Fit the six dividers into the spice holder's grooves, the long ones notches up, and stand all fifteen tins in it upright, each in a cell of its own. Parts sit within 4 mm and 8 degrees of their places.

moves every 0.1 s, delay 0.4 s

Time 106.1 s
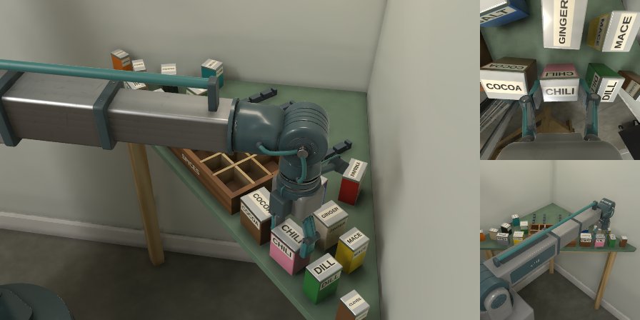C542 R521660381500600499564500423059e497604385

R496453508
R488466521500501500500
R479480536
R472492547500502500500
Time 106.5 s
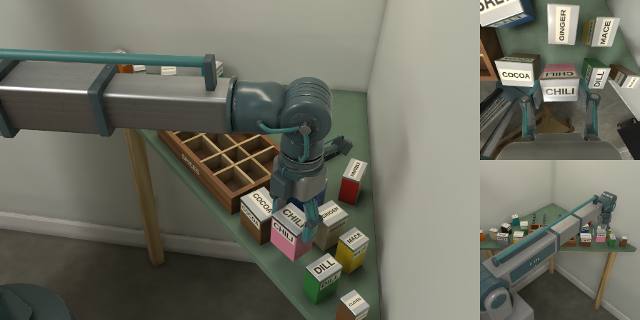C542 R521649381500600499564500423059e497595385

R468497551500502500500
R467500551501503500500
R467501551501503500500
R468501550501503500500
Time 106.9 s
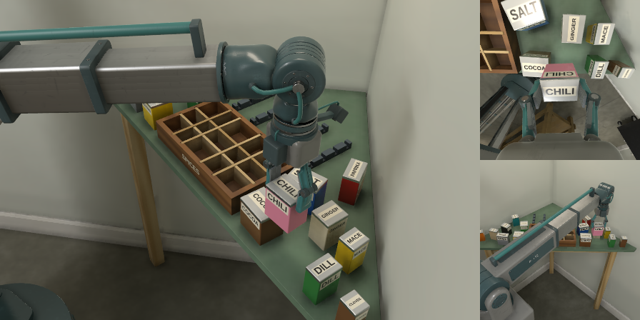C542 R517638389500600499563500423059e494585390

R469501549
R473502544500502501500
R477504537
R484509526
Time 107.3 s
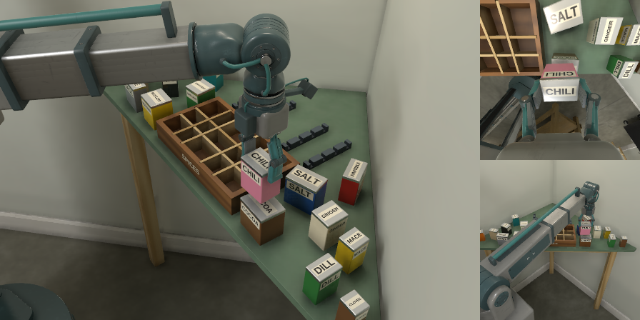C542 R507638405500600500561500421059e483584404

R489514516
R494519508
R497521504
R499518502
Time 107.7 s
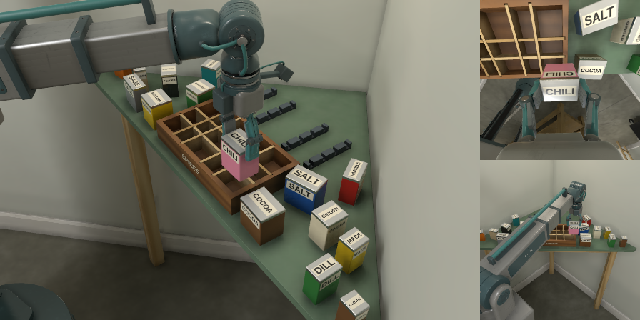C542 R497639420499600499559500420059e473586419

R500515501
hold
R500504500
hold
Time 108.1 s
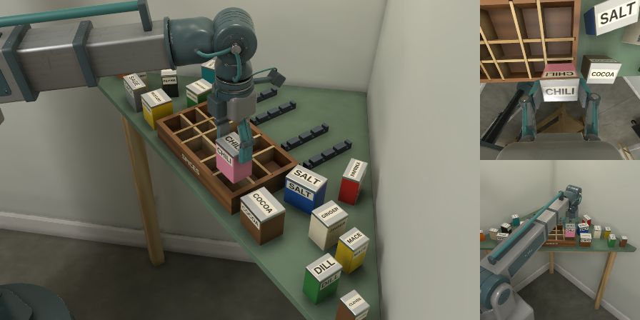C542 R496645422499600499559500419059e471590420

hold
hold
hold
hold
